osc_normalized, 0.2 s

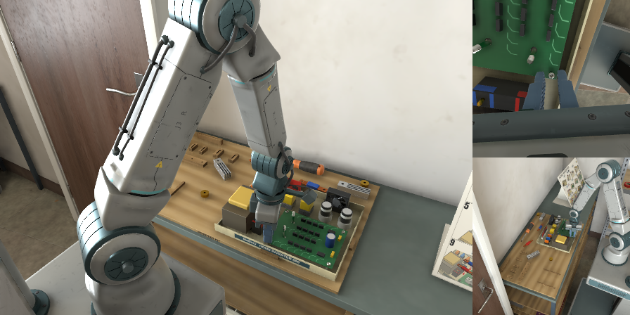R 378 -107 48, 0 0 -100, -94 -34 0, 16. Base. Camera -158 -390 702, 67 47 -57, 56 -83 -2

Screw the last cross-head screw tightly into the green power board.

[-0.004, 0.003, -0.006, 0.011, -0.004, 0.707, 0.71, 0.000, 0.000, 0.000]
